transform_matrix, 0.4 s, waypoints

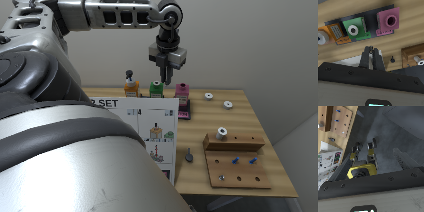R 276 -170 404, 0 0 -100, 0 -100 0, 110. L 370 373 202, 0 -1 -100, 35 -94 1, 11. Base. Head 52 49. Camera 88 61 534, 41 52 -75, 78 -62 0
right matrix: 1.000 -0.002 0.003 0.276 -0.002 -1.000 -0.002 -0.170 0.003 0.002 -1.000 0.404; gripper: 0.110
left matrix: 0.938 0.346 0.000 0.370 0.346 -0.938 -0.007 0.373 -0.003 0.007 -1.000 0.202; gripper: 0.011
base: 0.000 0.000 0.000
head: 0.900 0.850

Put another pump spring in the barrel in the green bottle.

left matrix: 0.938 0.346 0.000 0.374 0.346 -0.938 -0.001 0.436 0.000 0.001 -1.000 0.189; gripper: 0.000
head: 0.898 0.849
